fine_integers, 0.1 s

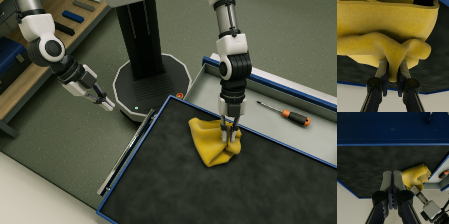R 660 -210 1116, 37 42 -83, -74 67 0, 0. L 824 111 1026, 52 -17 -84, 32 95 0, 10. Camera 1087 -117 1766, -47 9 -88, 28 96 -5
65999,-21028,111635,-10520,23584,3267,0,82365,11124,102563,4136,25325,-1241,998

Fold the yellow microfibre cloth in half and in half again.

65956,-21035,111663,-10517,23580,3264,0,81963,10498,105269,4550,25159,-1420,590
